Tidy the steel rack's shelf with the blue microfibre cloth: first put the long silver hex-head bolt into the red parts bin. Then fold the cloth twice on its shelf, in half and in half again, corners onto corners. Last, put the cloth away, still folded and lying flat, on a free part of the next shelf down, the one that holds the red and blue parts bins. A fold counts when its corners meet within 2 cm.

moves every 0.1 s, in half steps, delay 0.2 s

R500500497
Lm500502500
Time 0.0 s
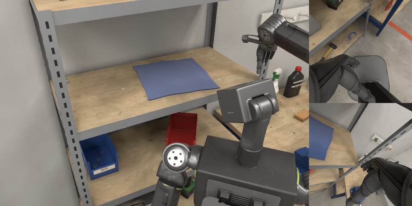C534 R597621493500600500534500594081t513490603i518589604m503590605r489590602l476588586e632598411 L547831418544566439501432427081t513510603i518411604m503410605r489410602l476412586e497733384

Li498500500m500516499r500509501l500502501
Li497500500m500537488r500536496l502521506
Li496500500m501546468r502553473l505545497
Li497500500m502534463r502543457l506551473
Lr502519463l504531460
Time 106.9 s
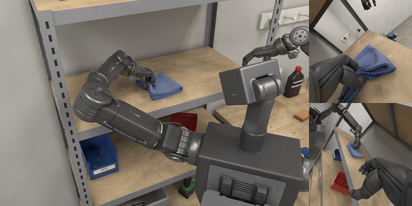C534 R594628497480598508409479537053t512506604i517572605m503572605r490572602l477574592e667627439 L493655513517598512419521445007t512470604i517451606m504450605r489456602l477455591e453615425

L515452503
L510464500
L506480498
hold
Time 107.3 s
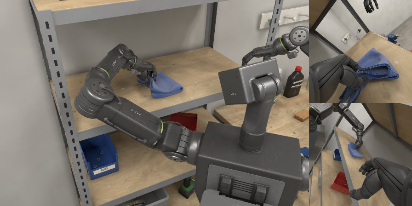C534 R594628497480598508409479537053t512506604i517572605m503572605r490572602l477574592e667627439 L495648515517598511419521445006t512470604i516451606m504450605r489456602l477455591e455613426

hold
hold
hold
hold
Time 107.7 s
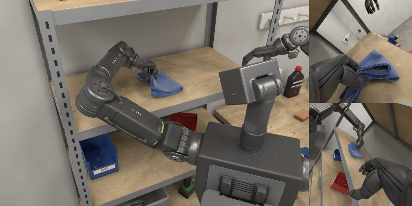C534 R594628497480598508409479537053t512506604i517572605m503572605r490572602l477574592e667627439 L495647515517598512419521445006t512470604i516451606m504450605r489456602l477455591e455612426

hold
L510486500
L518470507
L532450516
L544434522499498498500
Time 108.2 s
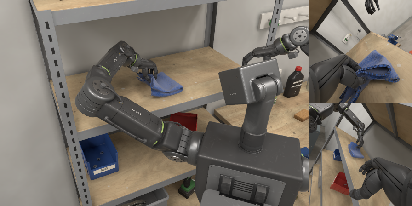C534 R594628497480598508409479537053t512506604i517572605m503572605r490572602l477574592e667627439 L496645516517598512419521445006t512470604i516451606m504450605r489456602l477455591e456611427

L554420522504496492500
L561410517511492484500
L565406503519490475500
L569408485524490472500
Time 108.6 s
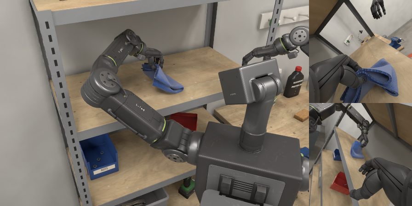C534 R594628497480598508409479537053t512506604i517572605m503572605r490572602l477574592e667627439 L504633520520597513421524444006t512469604i516451606m504450605r489456602l477455591e461606431

L569428452525500476500m500507497
L569452422522512486500i500516494
L569476399520522493500
L565494388518524497500
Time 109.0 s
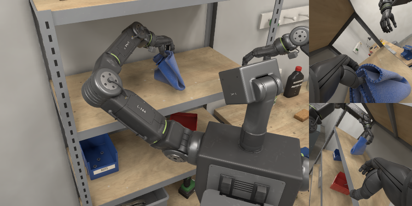C534 R594628497480598508409479537053t512506604i517572605m503572605r490572602l477574592e667627439 L517619515532591526426542448006t512469604i516450606m504450605r489456602l477455591e460605424

L563504382517526499500e472542446
L562506380517526499500
L561506378517528499500
L559506380517528499500
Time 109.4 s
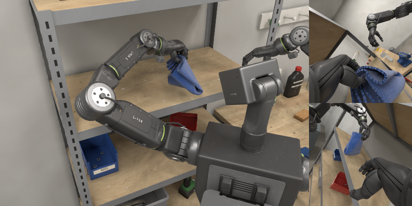C534 R594628497480598508409479537053t512506604i517572605m503572605r490572602l477574592e667627439 L528619496537587532420548464006t513468604i517450606m504450606r489457602l477455591e456612414

L559506380517528499500
L559506382516526501500
L549506400514522502500
L537506424511518502500
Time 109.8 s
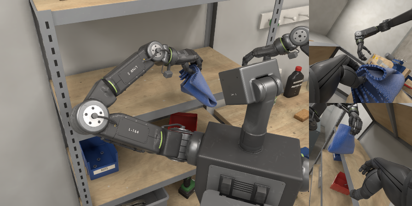C534 R594628497480598508409479537053t512506604i517572605m503572605r490572602l477574592e667627439 L538619476543583535416551482006t514468604i516449607m504450606r489457602l477455591e453619406

L522504453
hold
hold
hold
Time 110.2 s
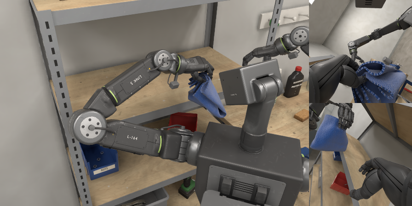C534 R594628497480598508409479537053t512506604i517572605m503572605r490572602l477574592e667627439 L543620466545582536414551491006t514468604i516449607m504450606r489457602l477455591e452621404

hold
hold
hold
hold
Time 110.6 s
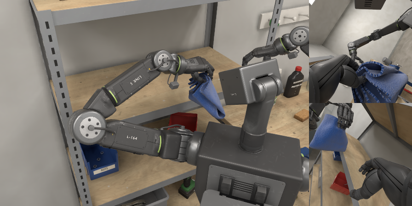C534 R594628497480598508409479537053t512506604i517572605m503572605r490572602l477574592e667627439 L543620466545582535414551491005t514468604i516449607m504450606r489457602l477455591e452622404

hold
hold
hold
hold
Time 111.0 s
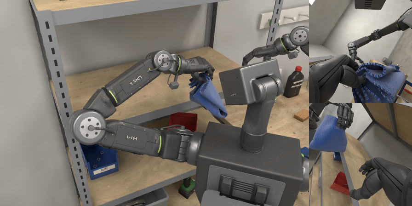C534 R594628497480598508409479537053t512506604i517572605m503572605r490572602l477574592e667627439 L543620466545582535414551491005t514468604i516449607m504450606r489457602l477455591e452622404

hold
hold
hold
L502500496
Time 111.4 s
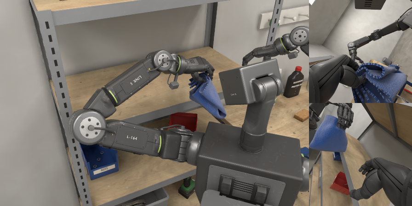C534 R594628497480598508409479537053t512506604i517572605m503572605r490572602l477574592e667627439 L543620466545582535414551491005t514468604i516449607m504450606r489457602l477455591e452622404

R500504497 L502504496
R500512497e500514500 L502512496e498514504
R502520496e500524500 L502520496e498524504
R502528496e500532500 L500528497e498534504
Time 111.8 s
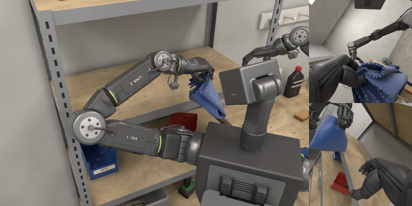C534 R594629497480598508409479537053t512506604i517572605m503572605r490572602l477574592e667628439 L543621466545582535414551491005t514468604i516449607m504450606r489457602l477455591e452622404

R500536497e500538500 L500536497e500538503
R500544497e500546500 L500544497e498544501
R500552497e503552500 L502552496e500550500
R502558496e503558500 L502558496e497554500
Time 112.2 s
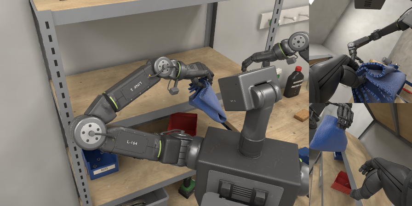C534 R594635497480598508409479537053t512506604i517572605m503572605r490572602l477574592e667634439 L543628466545582535414551491005t514468604i516449607m504450606r489457602l477455591e452629405

R502560496e504558499 L502560496e497556500
R501554494e502554499 L500554497e498554501
R499552496e500554500 L499552496e500552500
R499550496e500552500 L499550496e500550500
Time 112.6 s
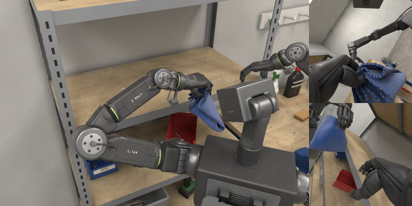C534 R594644497480598508409479537053t512506604i517572605m503572605r490572602l477574592e667641439 L544637466545582535414551491005t514468604i516449607m504450606r489457602l477455591e452636405

R500548497e500550500 L499548496e500548500
R502548496e500550500 L500548497e501548502
R502550496e500552500 L502550496e501550502
R502552496e500554500 L502552496e501552502
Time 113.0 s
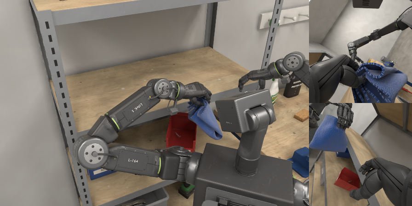C534 R594654497480598508409479537053t512506604i517572605m503572605r490572602l477574592e667652439 L543647466545582535414551491005t514468604i516449607m504450606r489457602l477455591e451647404

R500550497e500552500 L502550496e501552502
R500552497e500552500 L500550497e500552503
R500550497e500552500 L500550497e501550502
R500550497e500552500 L500548497e501550502
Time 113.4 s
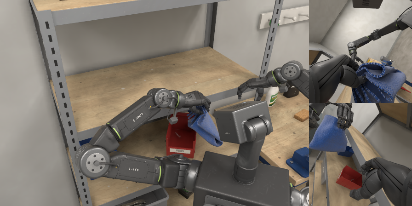C534 R594663497480598508409479537053t512506604i517572605m503572605r490572602l477574592e667662439 L543656466545582535414551491005t514468604i516449607m504450606r489457602l477455591e452656404

R502550496e500554500 L500552497e500552500
R502550496e500554500 L502550496e500552500
R502554496e500556500 L502554496e498554501
R500552497e500554500 L500552497e498552501
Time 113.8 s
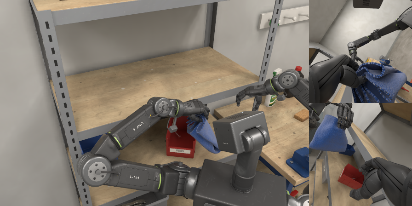C534 R594672497480598508409479537053t512506604i517572605m503572605r490572602l477574592e667671439 L543665466545582535414551491005t514468604i516449607m504450606r489457602l477455591e452665404

R500550497e500552500 L500550497e498552501
R500550497e500552500 L500550497e500552500
R500550497e500552500 L500550497e500552500
R500552497e500554500 L500552497e500552500
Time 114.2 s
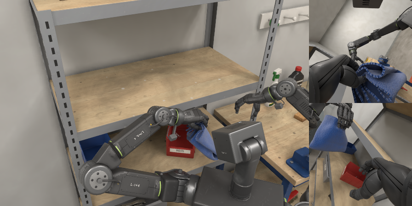C534 R594682497480598508409479537053t512506604i517572605m503572605r490572602l477574592e667680439 L543674466545582535414551491005t514468604i516449607m504450606r489457602l477455591e451675405

R500550497e500552500 L502550496e500552500
R500552497e500554500 L502552496e500552500
R502552496e500554500 L500552497e500552500
R502552496e500554500 L500552497e498554501
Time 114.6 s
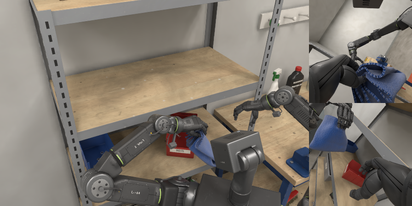C534 R594690497480598508409479537053t512506604i517572605m503572605r490572602l477574592e667687439 L543682466545582535414551491005t514468604i516449607m504450606r489457602l477455591e452681404

R500552497e500554500 L500550497e498554501
R500552497e500554500 L500552497e498554501
R500550497e500554500 L500550497e500552500
R500554497e500554500 L500554497e500554500
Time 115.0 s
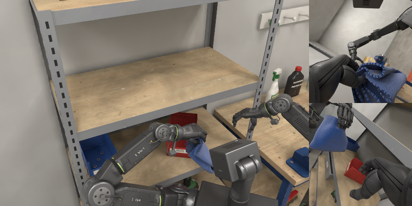C534 R594700497480598508409479537053t512506604i517572605m503572605r490572602l477574592e667699439 L543693466545582535414551491005t514468604i516449607m504450606r489457602l477455591e452693405

R500552497e500554500 L502552496e500554500
R500554497e500556500 L502554496e500554500
R500554497e500556500 L500552497e500554500
R500554497e500556500 L500552497e500554500
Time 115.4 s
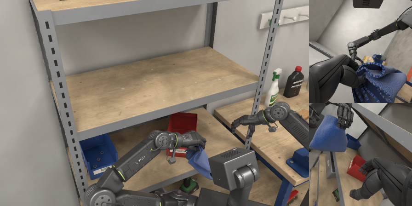C534 R594709497480598508409479537053t512506604i517572605m503572605r490572602l477574592e667708439 L544702466545582535414551491005t514468604i516449607m504450606r489457602l477455591e452703404

R502550496e500554500 L500550497e501552502
R502542496e497550500 L500544497e501550502
R500534497e496542501 L500536497e501542502
R500526497e497532500 L500526497e501532502
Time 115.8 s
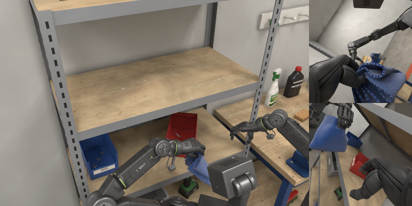C534 R594718497480598508409479537053t512506604i517572605m503572605r490572602l477574592e667715439 L543710466545582535414551491005t514468604i516449607m504450606r489457602l477455591e452710404

R500518497 L500518497e500520503
R500510497 Le498512501
hold
hold
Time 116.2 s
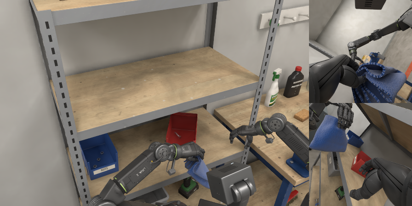C534 R594722497480598508409479537053t512506604i517572605m503572605r490572602l477574592e667721439 L543715466545582535414551491005t514468604i516449607m504450606r489457602l477455591e452716405

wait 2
L481506505497496500500
L458512517492492499500
L426518531486488498500
L402522542483484498500
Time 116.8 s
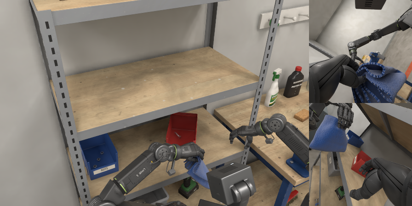C534 R594722497480598508409479537053t512506604i517572605m503572605r490572602l477574592e667722439 L542715467545582535415551489005t514468604i516449607m504450606r489457602l477455591e451718404

L386526549482480499500
L380528554480478500500e488536491
L384528558478478501500l500501500e488526504
L388528568478476501500e492508513
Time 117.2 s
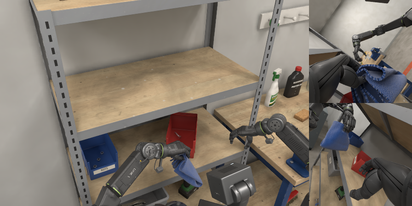C534 R594722497480598508409479537053t512506604i517572605m503572605r490572602l477574592e667722439 L525719474544585531417551476006t513468604i516449607m504450606r489457602l477455591e450724400

L403526584479472506500e502476526
L422522599480468513500
L443518614481466517500
L459516622482466519500
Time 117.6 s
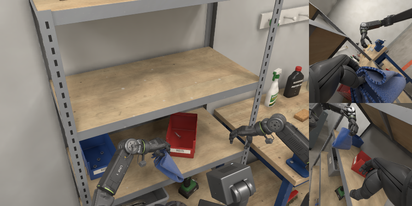C534 R594722497480598508409479537053t512506604i517572605m503572605r490572602l477574592e667722439 L506724487539588525422546459006t513468604i517450606m504450606r489457602l477456591e449723405

L467520621483466521500
L468528610485466519500
L464546565488474514500t504476490
L459560516493482510500
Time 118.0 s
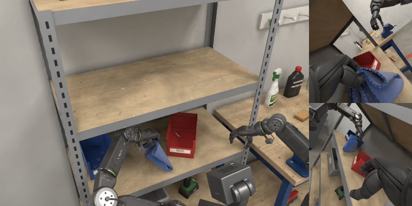C534 R594722497480598508409479537053t512506604i517572605m503572605r490572602l477574592e667722439 L498727505527594521426534441006t512468604i517450606m504450605r489457602l477456591e452713415

L453564471498490507500t504476489r501501500
L447556447500494507500t504475489i500517494m500508497r501502500
L440546435502498506500
L439538433502500506500e493536428
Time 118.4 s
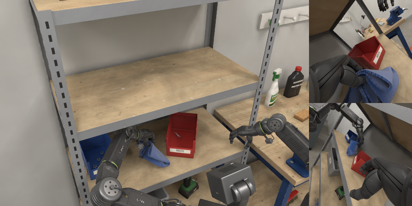C534 R594722497480598508409479537053t512506604i517572605m503572605r490572602l477574592e667722439 L491737512518597517432525431006t511468605i517451606m504450605r489456602l477456591e454710417

L443540435502500506500i499516493m500508497l500501500e492544433
L450542445502500506500r500502499e488554444
L468542461t503474488e489546463
L484536479
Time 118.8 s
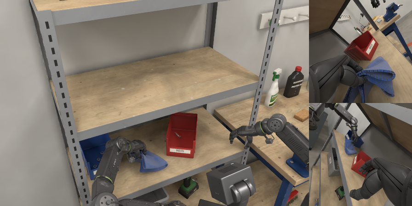C534 R594722497480598508409479537053t512506604i517572605m503572605r490572602l477574592e667722439 L480745501515597520432525430005t512469605i519452606m503451606r490457603l477457591e452716405

L496524491
hold
hold
hold
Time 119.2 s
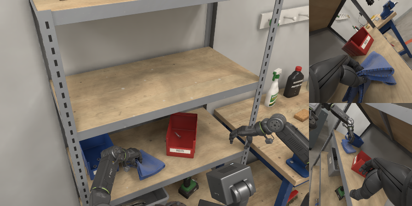C534 R594722497480598508409479537053t512506604i517572605m503572605r490572602l477574592e667722439 L476752497514597520432524431005t514469605i521452606m503451605r489458602l476457591e451722400

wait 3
L502502499
L500506500498500501500
L500510503
L500512503
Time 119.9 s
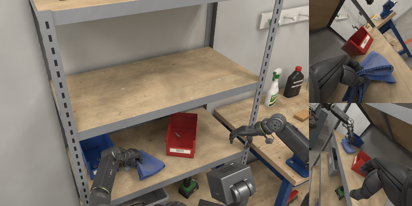C534 R594722497480598508409479537053t512506604i517572605m503572605r490572602l477574592e667722439 L476753497513597520432523431005t514469605i521452606m503451605r489458602l476457591e451722400

L500512503498500501500r500501500
L500512500497500502500
L500512500
L500512500
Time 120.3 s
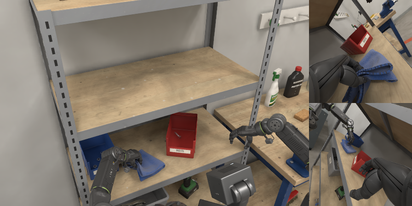C534 R594722497480598508409479537053t512506604i517572605m503572605r490572602l477574592e667722439 L476755497513597518432522430005t514469605i521452606m503451605r489458602l476457591e450722401

L503512500
L504512499
L503512498
L503512498
